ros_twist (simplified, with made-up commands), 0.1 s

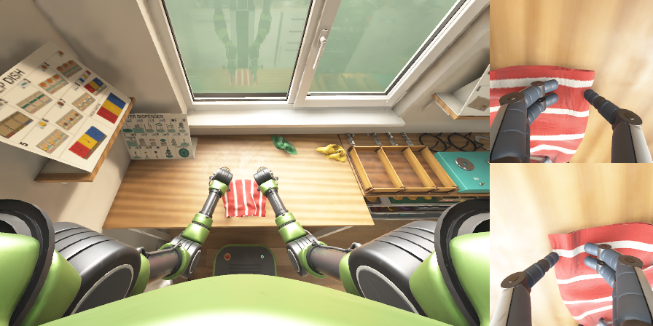R 513 -99 797, -2 0 -100, -99 15 2, 37, tips 0 -28 146, 12 27 146, -12 27 146. L 512 108 797, -2 0 -100, 99 10 -2, 38, tips 0 28 145, 12 -28 146, -12 -27 146. Base. Head 0 58. Camera 100 0 1708, 53 0 -85, 0 -100 0

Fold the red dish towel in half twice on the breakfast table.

right_twist: {linear: {x: -0.033, y: 0.003, z: -0.001}, angular: {x: 0.00, y: 0.00, z: 0.00}}
right_gripper: {position: 0.029}
right_thumb: {thumb_x: 0.000, thumb_y: 0.012, thumb_z: 0.000}
right_index: {index_x: 0.000, index_y: 0.000, index_z: 0.000}
right_middle: {middle_x: 0.000, middle_y: -0.018, middle_z: -0.001}
left_twist: {linear: {x: -0.026, y: -0.002, z: -0.001}, angular: {x: 0.00, y: 0.00, z: 0.00}}
left_gripper: {position: 0.030}
left_thumb: {thumb_x: 0.000, thumb_y: -0.011, thumb_z: 0.000}
left_index: {index_x: 0.000, index_y: 0.010, index_z: -0.002}
left_middle: {middle_x: 0.000, middle_y: 0.000, middle_z: 0.000}
cmd_vel: {linear: {x: 0.000, y: 0.000}, angular: {z: 0.00}}
head: {pan: 0.00, tilt: 0.00}
